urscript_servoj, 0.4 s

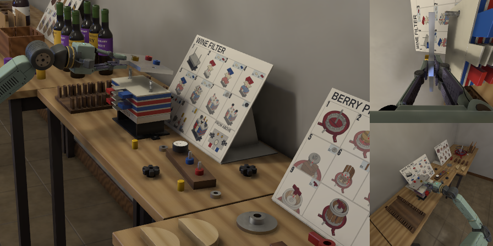R joints 98 54 -70 131 -98 46 81, 722 -120 211, 87 46 -16, -14 -7 -99, 12. Torso joints 592. Base. Camera 876 -1866 655, 3 94 -34, 100 -2 3
servoj([1.7176, 0.9474, -1.2282, 2.2777, -1.7029, 0.7995, 1.4104])
rq_move(230)
set_torso([0.592])
set_base([0.000, 0.000, 0.0000])

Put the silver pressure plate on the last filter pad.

servoj([1.8275, 0.7651, -1.2888, 2.2132, -1.5436, 0.7371, 1.0717])
rq_move(255)
set_base([0.000, 0.000, -0.0001])
